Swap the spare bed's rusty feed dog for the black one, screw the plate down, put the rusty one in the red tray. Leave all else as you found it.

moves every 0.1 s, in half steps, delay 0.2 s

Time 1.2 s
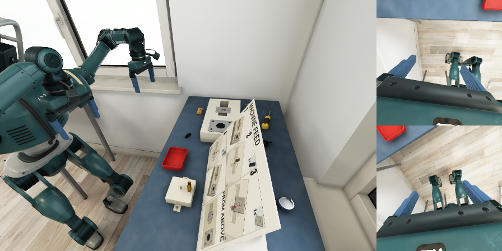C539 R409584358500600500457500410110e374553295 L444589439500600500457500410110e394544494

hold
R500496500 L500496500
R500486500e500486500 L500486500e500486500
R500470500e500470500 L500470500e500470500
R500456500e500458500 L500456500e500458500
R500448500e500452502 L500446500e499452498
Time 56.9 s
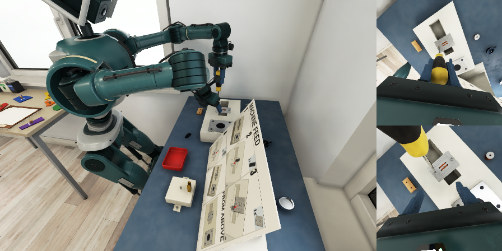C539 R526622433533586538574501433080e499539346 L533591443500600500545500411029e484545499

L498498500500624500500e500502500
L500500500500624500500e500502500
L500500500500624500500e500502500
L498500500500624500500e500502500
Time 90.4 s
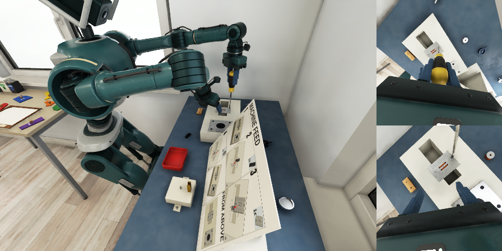C539 R525622433533586538575501433080e498539347 L548591439501600500534500406029e488548483

L500500498500624500500e498498500
L498500500500624500500e500498500
L498500500500624500500e498498502
L498500502500624500500
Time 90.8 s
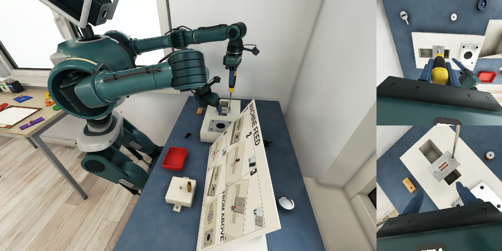C539 R525622433533586538575501433080e498539347 L548591439500600499449499414029e488548483

L498498500500624500500
L498500500500624500500
L500500500500624498500e502496502
L500500502500624498500e499494506
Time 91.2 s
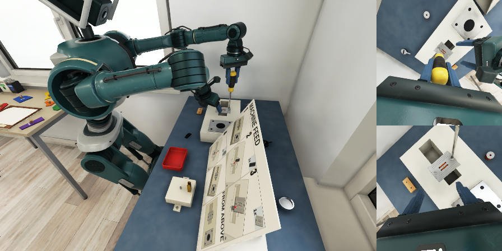C539 R525622433533586538575501433080e498539347 L548591439499600499401499485029e488548483

L500498502500624500500e500496500
L500500502500624500500
L500498502500626500500
L500500502500626500500
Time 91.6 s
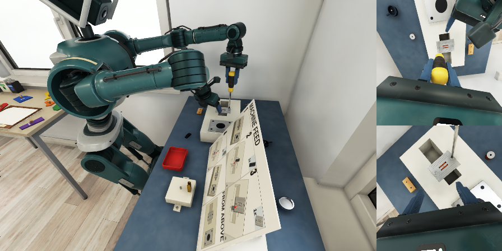C539 R525622433533586538575501433080e498539347 L547591439499600500426500567029e488548484

L500500502500624500500e500494500
L502500500500616500500e496492502
L502498502500576498500
hold
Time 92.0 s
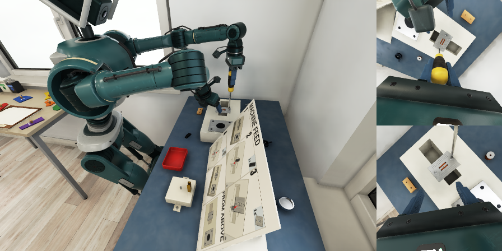C539 R525622433533586538574501433080e498539347 L547592439499600501506500600029e488548484

L498502500500504500500
hold
L500502500
L500508500
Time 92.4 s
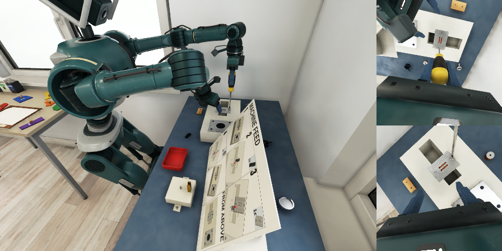C539 R526622433533586538574501433080e498539347 L547592439500600500528500596029e488547484

L498516500500492500500
L498514500500452500500
L500508500500406500500
L500508498500380502500
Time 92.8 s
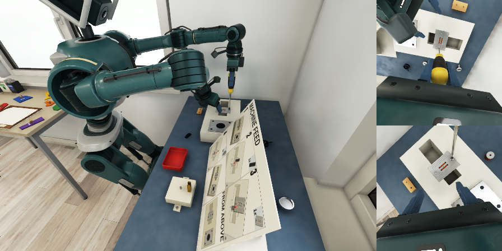C539 R525622433533586538575501433080e498539347 L547593439500600500523500597029e488548484

L500508498500376502500e500502498
L500508498500374502500
L500508498500374500500
L500508498500374500500
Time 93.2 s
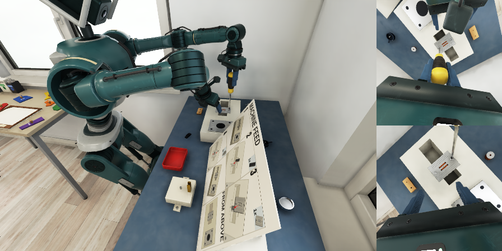C539 R525622433533586538575500433080e498539347 L547593439500600500445500583029e488549484

L500508498498374500500e502502500
L502506498498374502500e498498498
L502506498498374502500e498502498
L500506498498374500500e500506502
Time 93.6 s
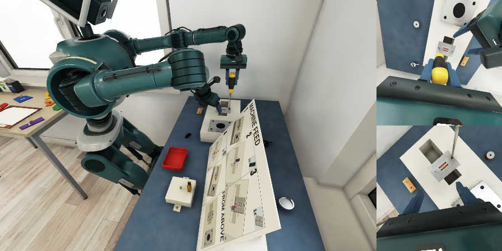C539 R525622433533586538575500433080e499539347 L547593439501600500400501509029e488549484

L500506498498376500500e500506502
L502506498498374500500e500504500
L502506498498374502500e502504496
L502506498498374500500e500504500
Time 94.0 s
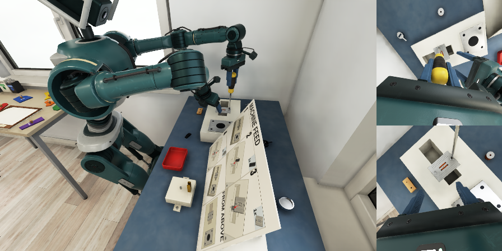C539 R525622433533586538575500433080e498539347 L548593439501600500430501429029e488549484

L500506498498376500500e500506502
L500506500498374500500e500508502
L502506500498374500500e498506502
L502506500498374500500e498506502
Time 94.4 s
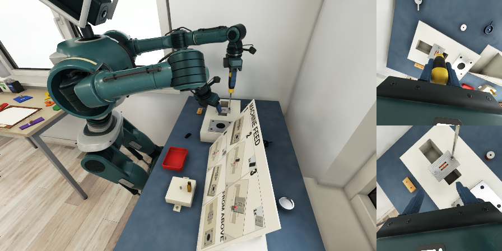C539 R525622433533586538575500433080e498539347 L548593439501600501511501401029e488549483

L502506500498376500500e500504502
L500506500498376500500e500506504
L500504500500382500500e500506502
Re500500502 L500496498500424500500
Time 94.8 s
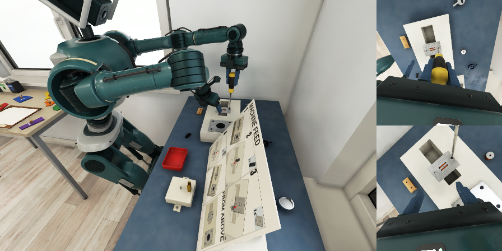C539 R525622433533586538575500433080e498539347 L548593440500600501584500446029e488549483

L500488498500476500500e500494498
L500486498500544500500e498488500
L500490498498594500500e498488502
L500502500498618500500
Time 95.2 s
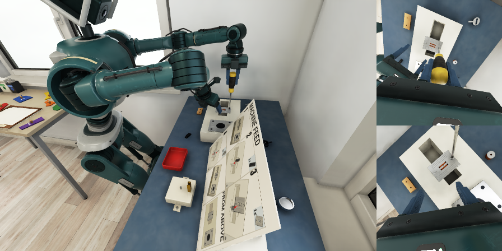C539 R526622433533586538575501433080e499539347 L548592439500600501599500484029e488550483

L502498500500622500500
L500498498500624500500
L498498498500624500500e500494500
L500500498500624500500e500494500
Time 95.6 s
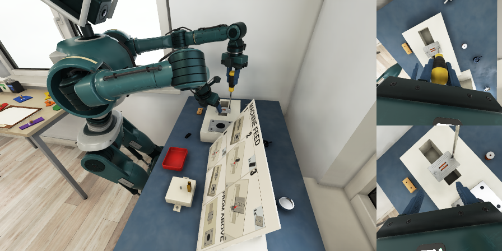C539 R526622433533586538575500433080e499538347 L548591439500600500554500416029e488549483

Re500504500 L500500500500626500500e500494500
L498500498500624500500
L498500500500624500500
L500496500500624500500
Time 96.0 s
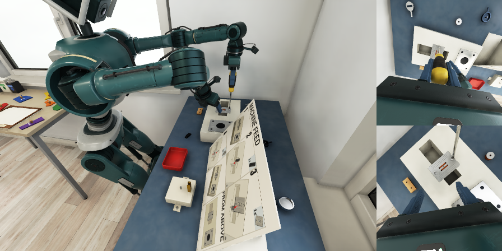C539 R525622433533586538574500433080e499538347 L548592439500600500469500405029e488548483

L498500500500624500500
L498500500500624500500e496496504
L498500502500624500500e498494504
L500498502500624500500e498496502
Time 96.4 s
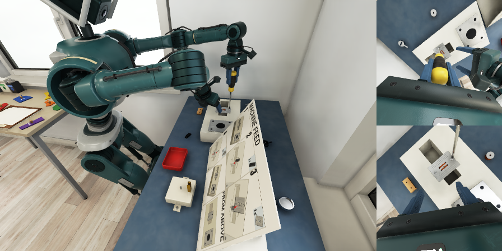C539 R526622433533586538574501433080e499539347 L548591439500600499407499464029e488549483

L500498502500626500500e500496502
L498502502500626500500e498498504
L498500502500624500500e498498504
L500502502500624500500e498502502
